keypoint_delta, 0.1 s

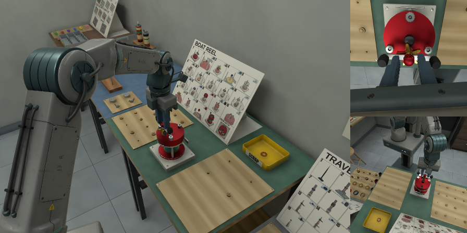R -71 570 716, -1 100 -1, 61 0 -79, 29. Camera 731, -3 61 79, 100 5 0

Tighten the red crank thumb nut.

R499500500487501480516501517
